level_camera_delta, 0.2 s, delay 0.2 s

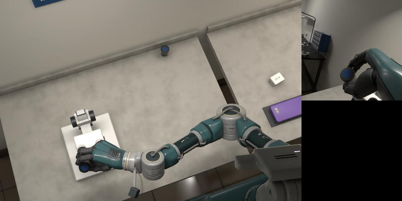R -167 1260 258, -71 70 -7, -66 -64 40, 30, tips 15 22 124, 24 67 126, 6 67 126, -10 43 56, -22 42 51. Base. Camera 2373, 3 94 35, 100 -3 0

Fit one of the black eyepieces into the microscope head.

R500511515500500500485t501515497i499493498m500493498r500499500l501500500
